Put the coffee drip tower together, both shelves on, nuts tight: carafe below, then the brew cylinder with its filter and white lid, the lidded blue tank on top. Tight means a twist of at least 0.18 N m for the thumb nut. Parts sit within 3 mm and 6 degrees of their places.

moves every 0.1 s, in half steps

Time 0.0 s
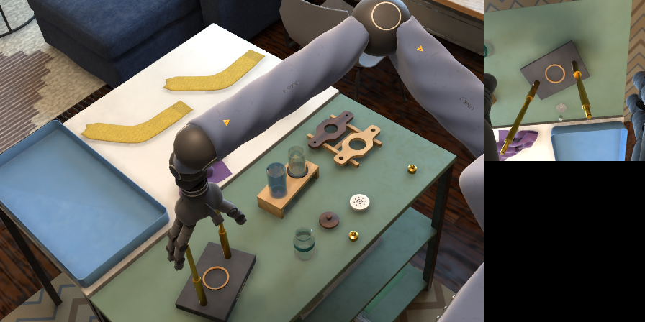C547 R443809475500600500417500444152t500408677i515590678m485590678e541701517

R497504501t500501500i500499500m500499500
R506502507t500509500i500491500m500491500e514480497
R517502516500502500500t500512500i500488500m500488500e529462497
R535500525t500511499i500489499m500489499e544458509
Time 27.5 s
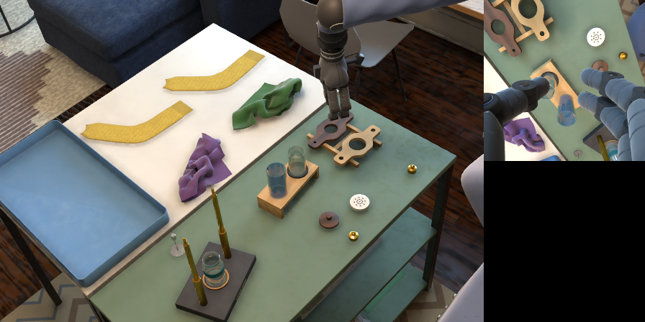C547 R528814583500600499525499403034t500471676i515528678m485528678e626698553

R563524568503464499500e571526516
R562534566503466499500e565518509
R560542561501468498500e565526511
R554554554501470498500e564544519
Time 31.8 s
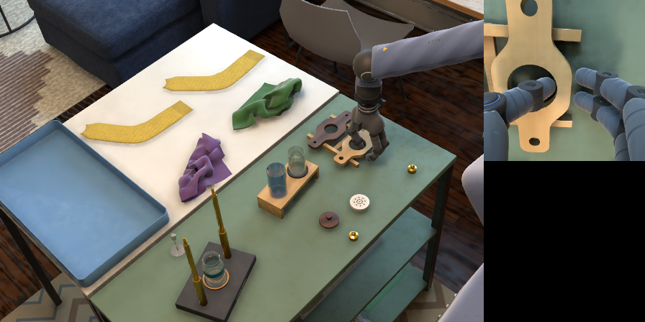C547 R554888608500600500569500428020t500479676i515521678m485522678e640754572

Rt500504500i500496500m500496500
Rt500504500i500496500m500496500
Rt500505500i500495500
Rm500496500
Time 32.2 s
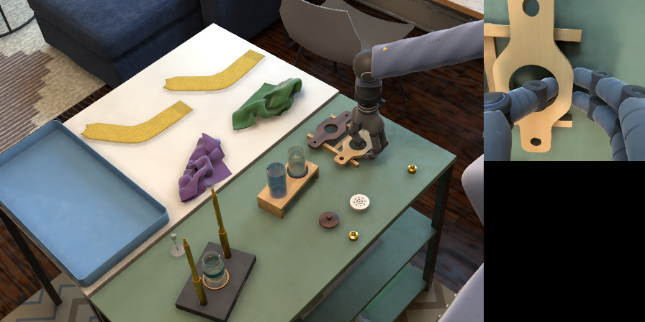C547 R554888608500600500569500428011t500483677i515516678m485518678e640754572

Rt500499500i500501500m500496500
Rt500499500i500501500
Rt500505498i500496498m500499499
Rt500515494i500489496m500493497
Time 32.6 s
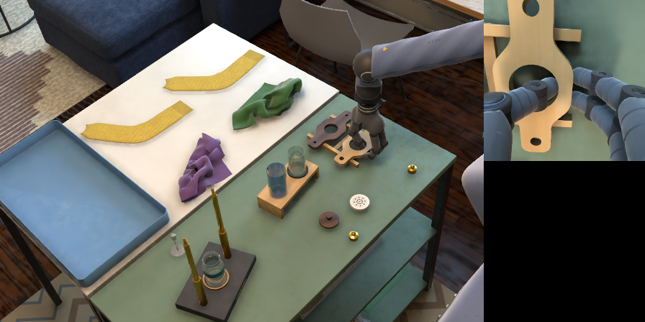C547 R554888608500600500569500428010t500483677i515516678m485515678e640754572

Rt500520492i500485495m500489496
Rt500517492i500486495m500488495
hold
Rt500515493
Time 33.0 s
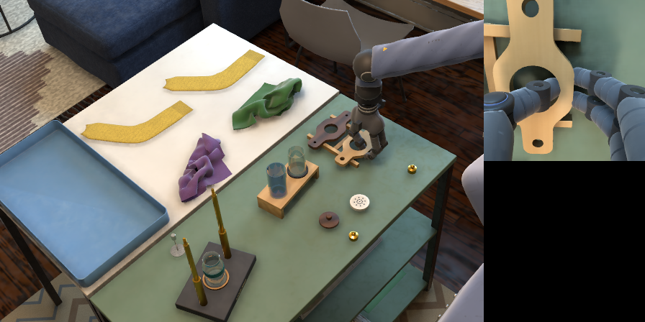C547 R554888608500600500569500428006t500486676i515515678m485515677e640754572

hold
hold
R497486501t500518492i500484494m500486495e521478496
R497468501t500519491i500483493m500486494
R496446500t500520490i500482492m500484493
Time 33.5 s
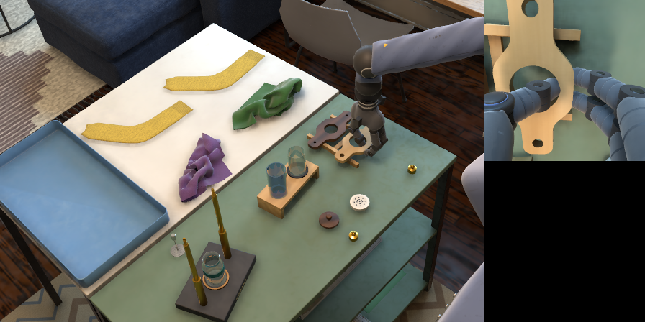C547 R554883608500600500569500428006t500486676i515515678m485515677e641751572

R496434499t500521490
R492420499t500522489i500481492m500483493
R489414496e527446487
R484412487498498499500e521440485
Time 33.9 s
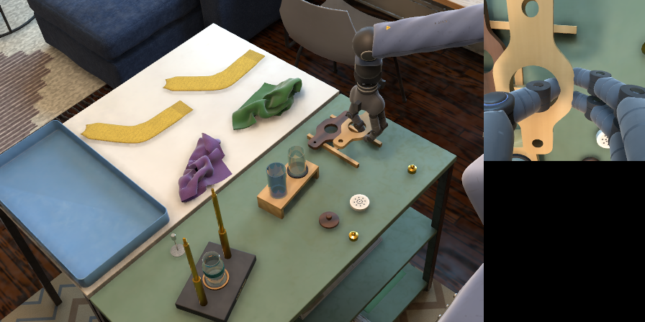C547 R552865607499600501570501428006t500486676i515514678m485515677e643743570

R477416476498496499500
R470422468498496499500
R465426464499494497500
R460432460499494497500
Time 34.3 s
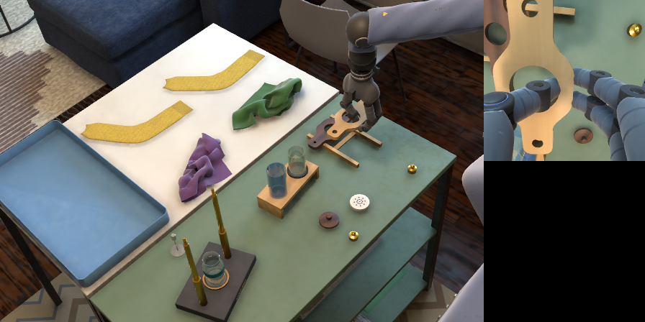C547 R546848600500600500572500431006t500486676i515514678m485515677e642733568

R457434457498494499500
R458436455498494499500e500452485
R457436452498494499500e495442481
R453436451500492500500e487426473
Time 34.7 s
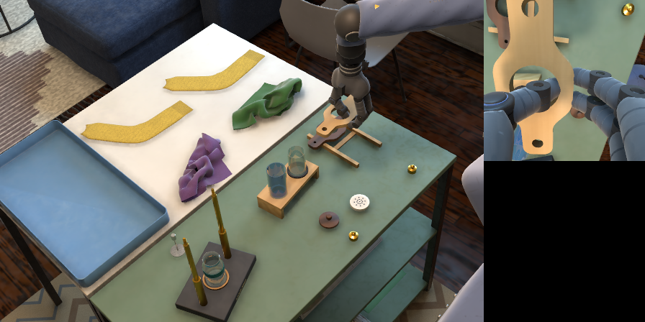C547 R537833590500600500575500434006t500486676i515514678m485515677e637723565

R453436451500492500500e485430473
R453436451498494499500e488444476
R456440454498494499500e491454479
R456440454498494499500e488438471
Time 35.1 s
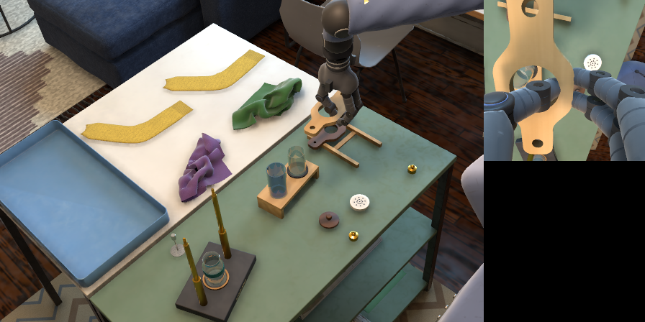C547 R528819579500600500579500438006t500486676i515514678m485515677e630711560

R455438450500494500500e485424462
R452440447500494500500e484436464
R451444446498492499500
R444452447498492499500
